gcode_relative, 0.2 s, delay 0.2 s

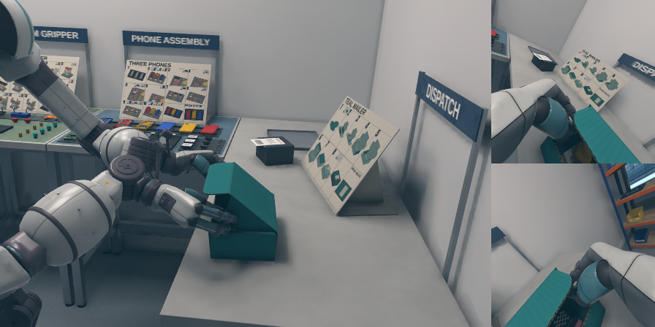R 711 -97 954, 83 34 -45, 38 -92 0, 0, tips 24 45 153, 30 66 155, 6 61 153. L 709 120 955, 83 -33 -45, -37 -93 0, 0, tips 22 -48 153, 28 -68 154, 6 -65 154. Base. Camera 761 -1023 1447, -1 93 -36, 100 3 4

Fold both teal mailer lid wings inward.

T1 G91 G1 X0.0 Y0.0 Z0.0 A0.0 B0.0 C0.0 S1.3
T1 M100 (middle) 0.0 1.0 0.1
